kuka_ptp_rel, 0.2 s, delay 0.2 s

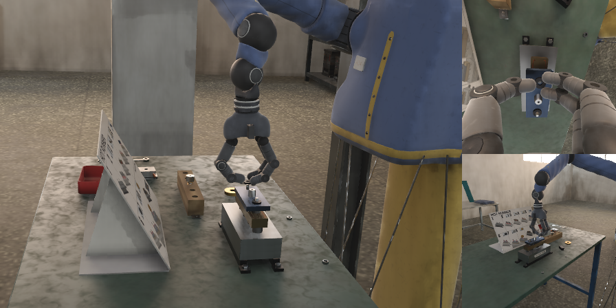R joints 111 2 -112 104 -63 19 23, 619 186 148, -6 2 -100, -98 20 7, 8, tips 0 -17 158, 15 14 160, -15 14 161. Torso joints 725. Base. Camera 1184 1355 604, -39 -88 -29, -92 39 5

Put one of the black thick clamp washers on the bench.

GRIP(0.0)
